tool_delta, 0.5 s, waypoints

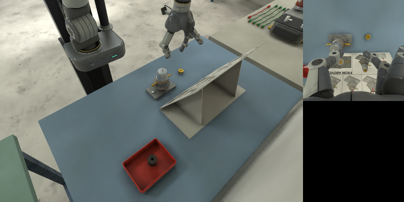R 108 440 614, 0 100 0, 82 0 57, 58, tips 0 -42 176, 30 125 157, 0 39 178, -30 125 157. Camera 631, 0 80 60, 100 -1 0

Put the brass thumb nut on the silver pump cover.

R517572537500500500501t500500500i500500500m500501500r500500500
